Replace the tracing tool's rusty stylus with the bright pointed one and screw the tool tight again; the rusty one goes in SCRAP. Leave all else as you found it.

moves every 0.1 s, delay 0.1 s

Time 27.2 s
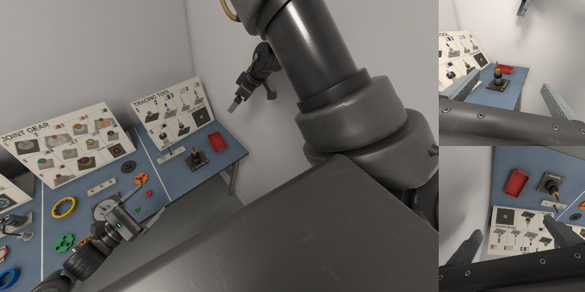C553 R517595380468590529452511413110e505494327 L440631293559507581578522441110e373611181

hold
R500501499
R501505498499500499500
R503513496497500498500
R505522492495500497500
R508532488493500496500
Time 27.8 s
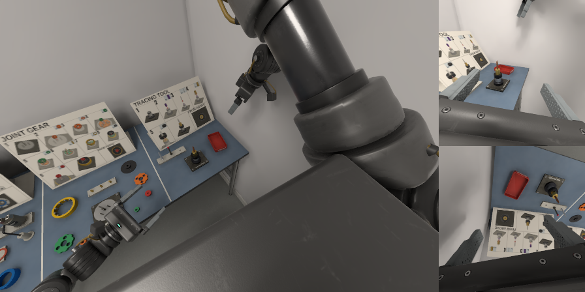C553 R517597379469591528452510413110e504495328 L440631293559507581578522441110e373611181

R510540484491501495500
R513547479490501494500
R517552473488500493500
R521556466487500492500
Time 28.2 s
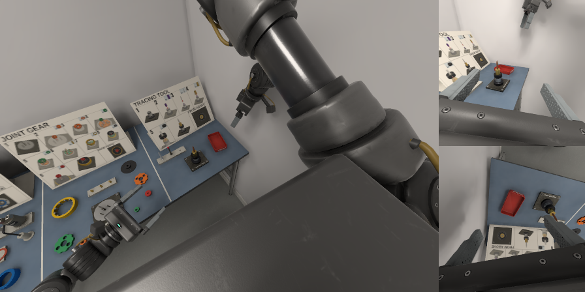C553 R521613373475596516452503413110e502506334 L440631293559507581578522441110e373611181

R524560460485500491500
R528563452484500489500
R532563444483500489500
R535559438482500489500
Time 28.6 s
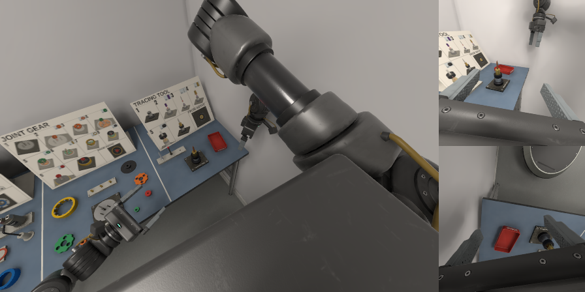C553 R531638356488599496451490413110e499527342 L440631293559507581578522441110e373611181

R540556430481500488500
R542550426480500488500
R545544421480499487500
R547537417480499487500
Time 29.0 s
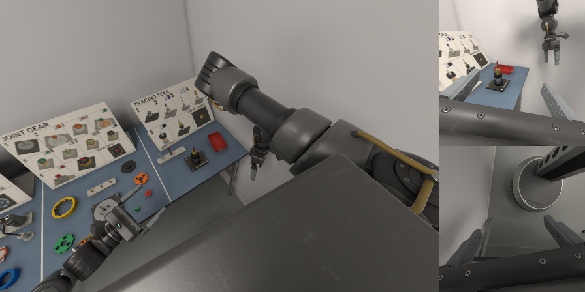C553 R547661329504595469449476418110e499554345 L440631293559507581578522441110e373611181

R547528415481499488500
R547520414481499488500
R547512416481499488500
R545504420481499489500e517556478
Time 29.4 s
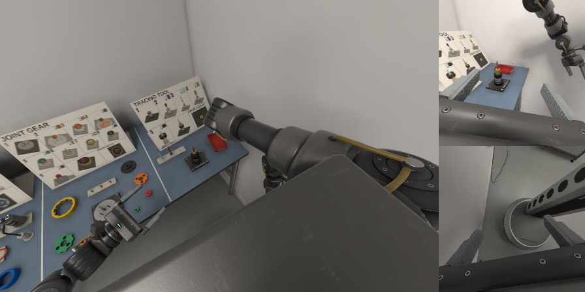C553 R567674293520581445444463426110e502584339 L440631293559507581578522441110e373611181

R543497423482499490500
R539491430484499491500
R535487435485499491500
R531485442487499492500
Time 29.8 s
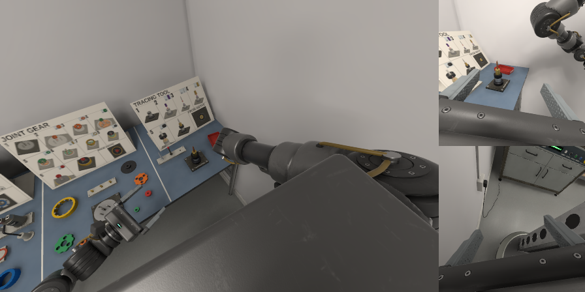C553 R585674261532560427439454436110e509606329 L440631293559507581578522441110e373611181

R527484450488499493500
R524483457490499494500
R519485467492499496500
R515488474493499497500
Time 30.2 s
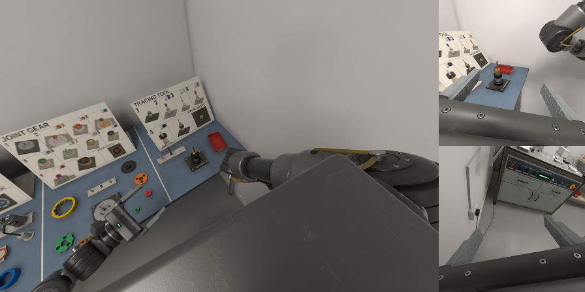C553 R597668240538543418435450443110e515619319 L440631293559507581578522441110e373611181

R510492483495500497500
R505495490
hold
R500499500
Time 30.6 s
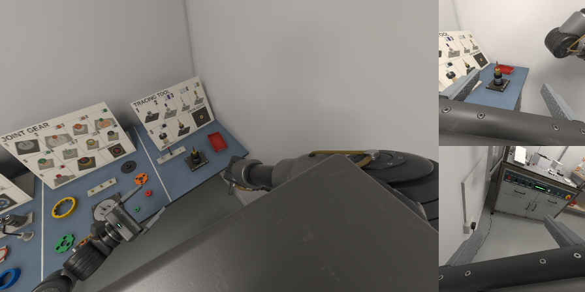C553 R601664232540536415433449447110e518624314 L440631293559507581578522441110e373611181

hold
hold
hold
B500500496
B499500485
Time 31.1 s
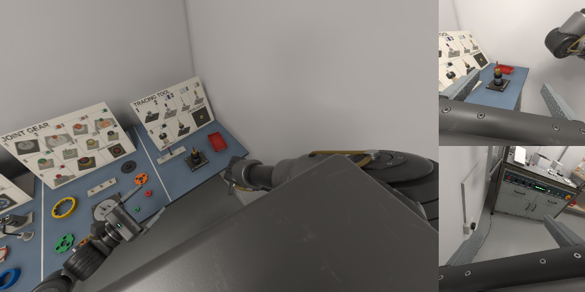C553 R601664232540536415433449447110e518624314 L440631293559507581578522441110e373611181

B497500470
R501500499 B495500456
L502499500 B494500445
L502499500 B494500437
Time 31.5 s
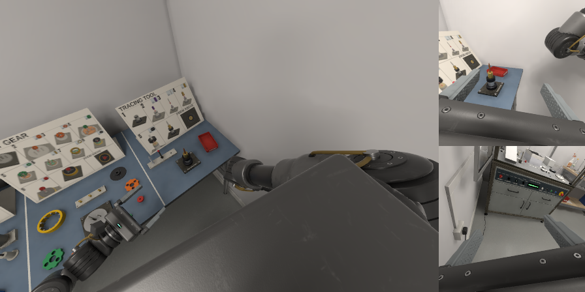C553 R601663231540536415433449447110e517624314 L440631293559507581578522441110e374611178

B493500430
L500500501 B493500428
R500500499 B493500427
L501500500 B493500431
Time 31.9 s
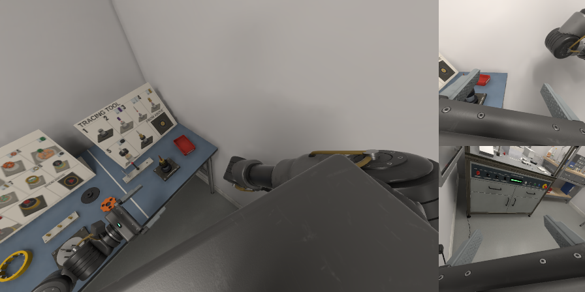C553 R601663231540536415433449447110e516624314 L441631293559507581578522441110e375611178

B494500439
B495500449
R499500501 B496500460
B497500474
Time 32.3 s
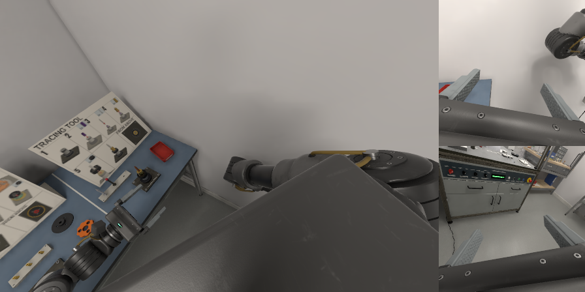C553 R601664231540536415433448447110e517624314 L441631293559507581578522441110e374612179

L499500499 B499500490
R500500501
L498500499
L499500500
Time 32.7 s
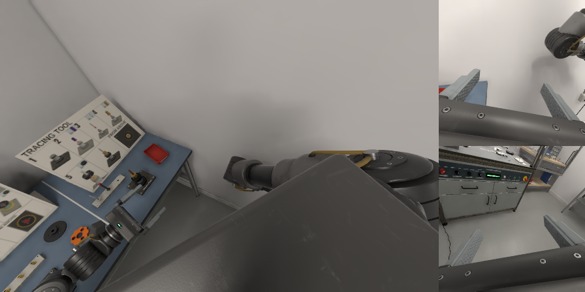C553 R601664232540536415433448447110e518624314 L441631293559507581578522441110e373611181

hold
hold
hold
L501500501500501500500
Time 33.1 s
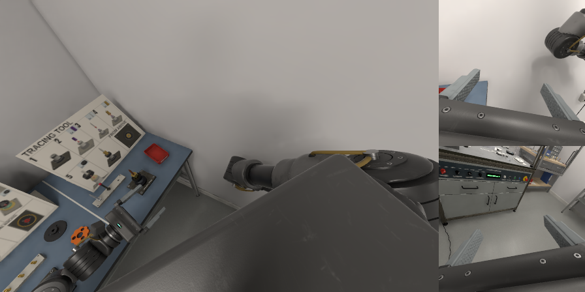C553 R601664232540536415433448447110e518624314 L440631293559507581578522441110e373611181

L504501502500502500500
L508502504499503500500
L511502506499505500500e498504515
L514502508499507500500e496503521
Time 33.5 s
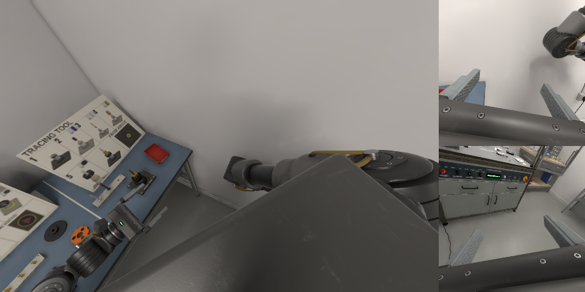C553 R601664232540536415433449447110e518624314 L443631294561507579576521439110e374612183

L517503510499508500500e497504525
L521504511498510500500e497505529
L523505511498511501500e496504534
L524505512497513502500e495501539
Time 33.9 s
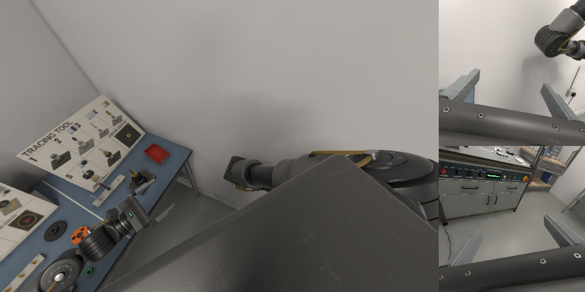C553 R601664232540536415433449447110e518624314 L450633298571509570567520429110e372614193

L524506511496514503500e495498542
L525507511496515505500e495495547
L524508510496516507500e494491550
L521508509495516508500e494486553
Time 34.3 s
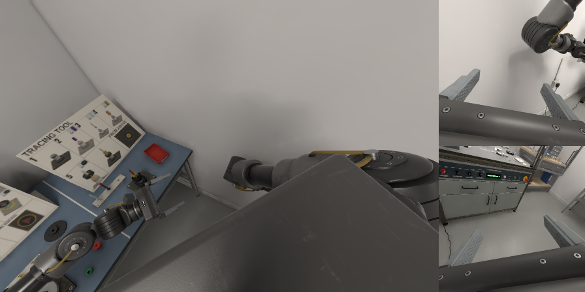C553 R601664232540536415433449447110e518624314 L461636303583516554551520416110e371614210

L517510508494516510500e494481554
L512512508494516513500e496476556
L506513508494516515500e497471555
L499513508493515517500e498465555
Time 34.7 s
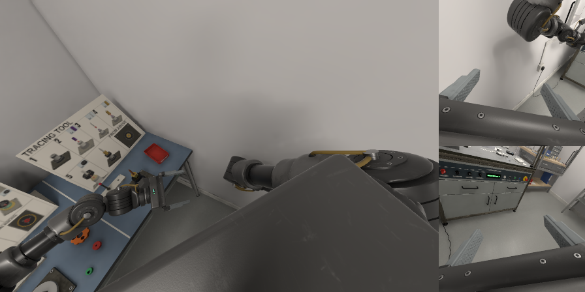C553 R601664232540536415433449447110e518624314 L467640306589533532527518405110e368607232

L490515508493514520500e499461552
L481516509495513523500e501456549
L472516511496511525500e503453546
L463515513498510526500e504451541
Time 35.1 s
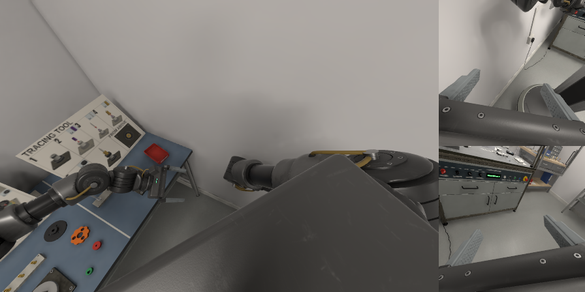C553 R601664232540536415433449447110e518624314 L462647310580559511503514401110e368591253

L453513514500510527500e506450537
L446509516501510527500e507450531
L440504517501510528500e510451528
L438499517501509527500e511454524
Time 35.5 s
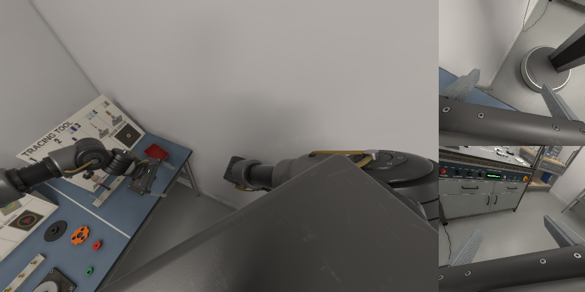C553 R601664232540536415433449447110e518624314 L442651316553585502484512402110e370571268

L439492517501507525500e511455519
L442488516502506523500e510460515
L446484514502505521500e509465511
Re500501500 L454484512501504518500e509471509
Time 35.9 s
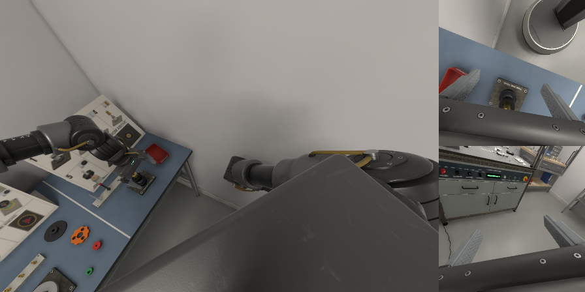C553 R601664232540536415433449447110e518624314 L417648323521598500472506404110e374553276

L462484510500502515500e509475508
L472487507500502511500
L481489505500501507500
L491496501500501504500
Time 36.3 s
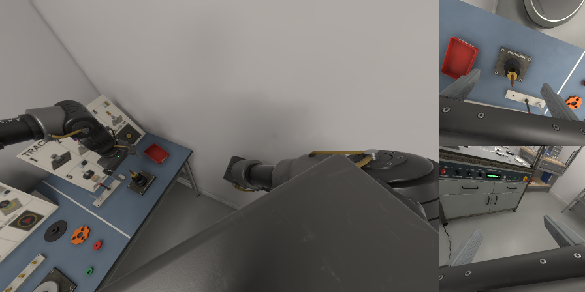C553 R601664232540536415433449447110e518624313 L402642327502600500468501405110e377543279

hold
L500500500
hold
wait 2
L499509500500500500460
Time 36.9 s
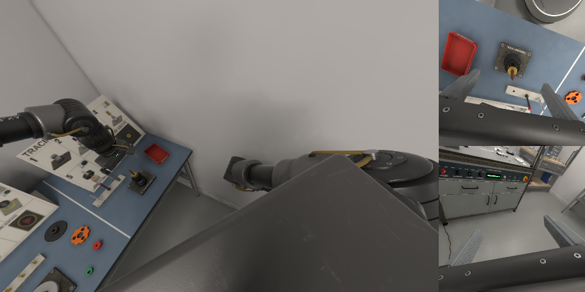C553 R601664232540536415433448447110e518624314 L401641327500600500467500406110e377542279

L497519500500500500460
L495530499500500500460
L495538499500500500462
L496538500
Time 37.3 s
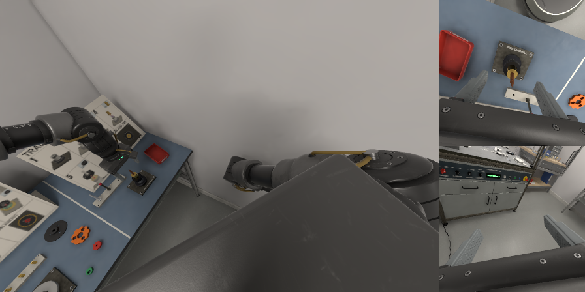C553 R601664232540536415433448447110e518624314 L399650327500600500467500406076e378547280

L498534500
L500525500
L501518500
L500513500
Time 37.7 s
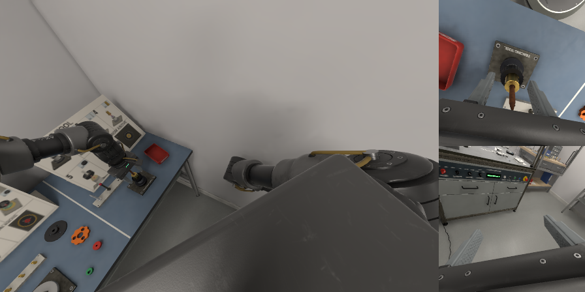C553 R601664232540536415433449447110e518624314 L399663327500600500467500406059e380557281

L499509500
L500506500
L500502500
hold
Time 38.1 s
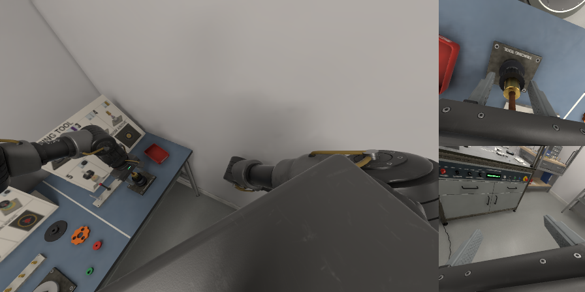C553 R601664232540536415433449447110e518624314 L399667327500600500467500406059e381560281

L500499500500499500470
hold
L500500500500500500500
hold
hold
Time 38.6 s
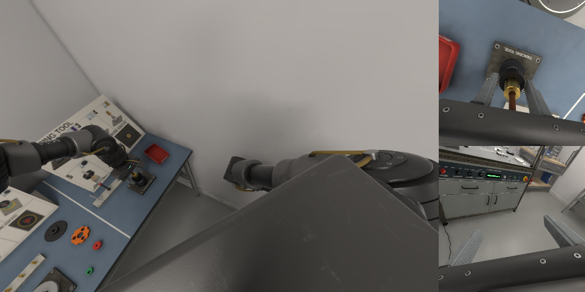C553 R601664232540536415433449447110e518624314 L398667327500600500468500405043e381560281

hold
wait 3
L500500500500495500500
L500500500500489500500
L500500500500480500500
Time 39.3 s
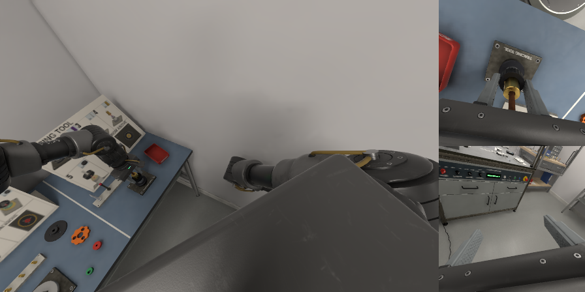C553 R601664232540536415433449447110e518624314 L398667327500600500472500404043e381560282

L500500500501471500500
L500500500501461500500
L500500500501452500500
L500500500500447500500
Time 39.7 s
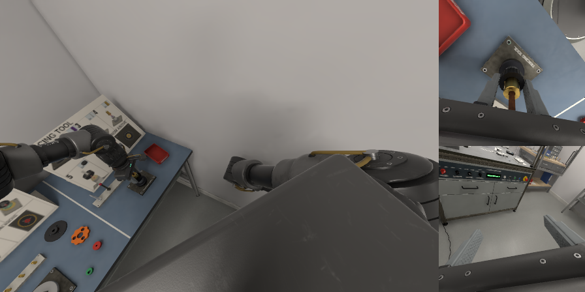C553 R601664232540536415433448447110e518624313 L398667327500600500518500402042e380563280

L500500500501446500500
L501500500501447500500
L501500500500446500500
L501500500500447500500
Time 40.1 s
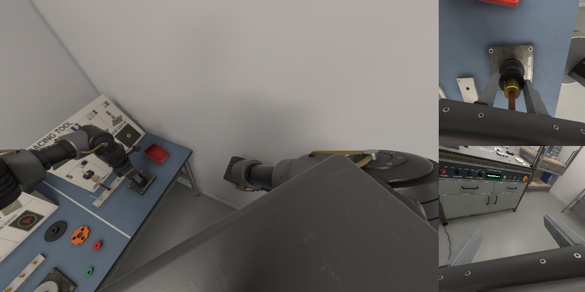C553 R601664232540536415433449447110e519624313 L398666327500600500582500442042e379568278

L501500499500445500500
L501500499500446500500
L501500499500447500500
L501500499500446500500e500505499
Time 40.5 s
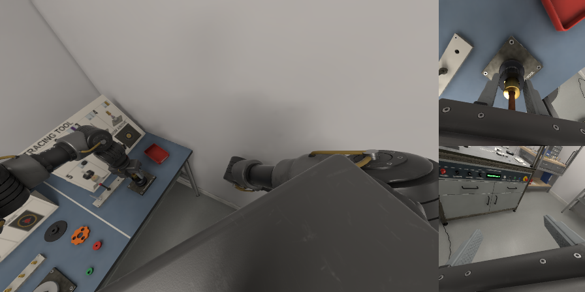C553 R601664231540536415433449447110e519624313 L398666327500600500599500516042e378573276

L501500499500446500500e500501501
L501500499500446500500e500499502
L501500499500446500500
L501500499500446500500e500499501
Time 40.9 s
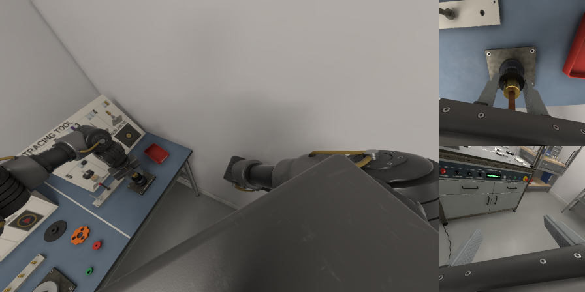C553 R601664232540536415433448447110e518624314 L398666327500600500559500581042e378574275

L501500500500447500500e501498502
L501500500500446500500e501497502
L501500500500446500500
L501500500500446500500e500500500
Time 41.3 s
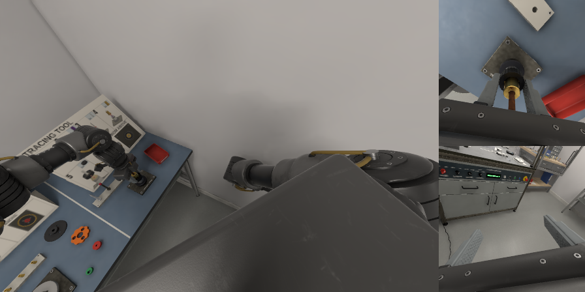C553 R601664232540536415433449447110e518624314 L398666327500600500485500599042e378574275

L501500500500446500500
L502500500500446500500e501499502
L502500500500446500500e501497502
L502500501500446500500e501499501
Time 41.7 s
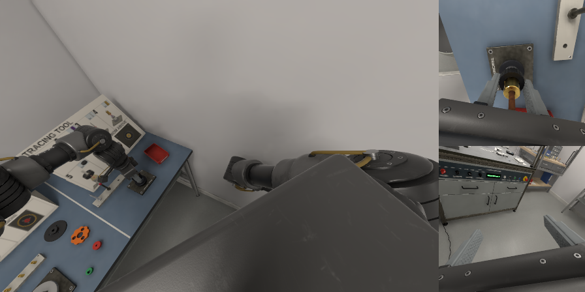C553 R601664232540536415433449447110e518624314 L398666327500600500426500567042e378574275

L502500501500446500500e501499501
L501500501500446500500
L501500501500446500500e500500499
L501500501500446500500e500500499
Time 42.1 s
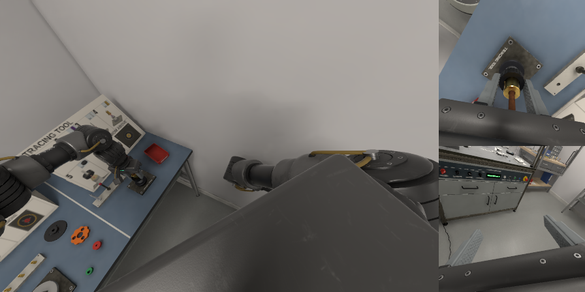C553 R601664232540536415433449447110e518624314 L398666327500600500401500487042e378574276

L501500501500449500500
L501500500500467500500
hold
L501500500500498500500
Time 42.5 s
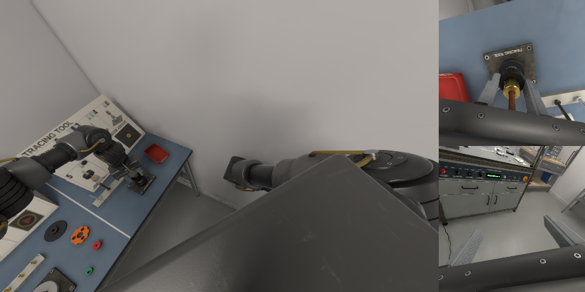C553 R601664232540536415433449447110e519624314 L399666327500600500424500435042e378576275

hold
hold
L501500500500500500512
hold
hold
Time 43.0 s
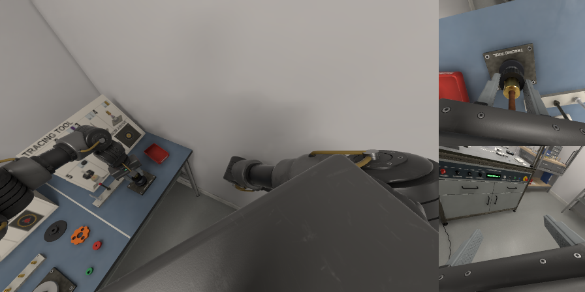C553 R601664232540536415433449447110e518624314 L399666327500600500425500434044e378576275

hold
L499500500500513500500
L499500500500535500500
L500499500500551500500e499487504
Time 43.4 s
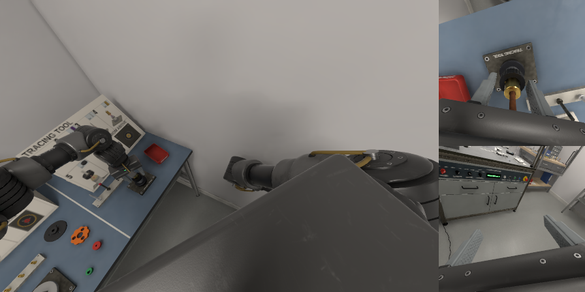C553 R601664232540536415433448447110e518624314 L398666327500600500417500444054e378576275

L500499500500557500500
L500499500500558500500
L500500500500559500500
L500500500500558500500e501485504
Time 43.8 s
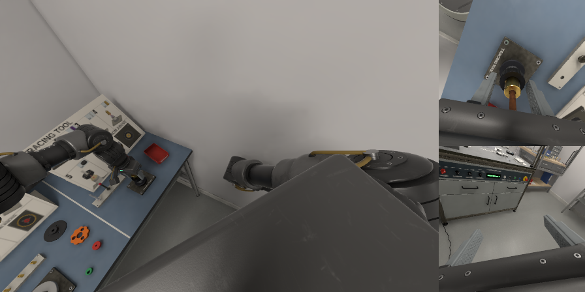C553 R601663232540536415433448447110e518624314 L398665327500600500403500522054e378570277

L500500500500558500500
L500500500500557500500
L500500500500557500500
L500499500500557500500e504485507
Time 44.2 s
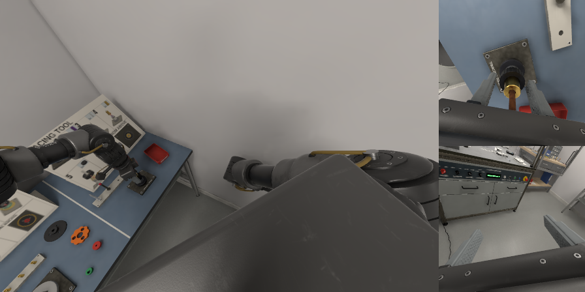C553 R601664232540536415433449447110e518624314 L398666327500600500451500587054e379565279

L500499500500559500500
L500500499500558500500
L499500499500558500500
L499499500500558500500e503493504
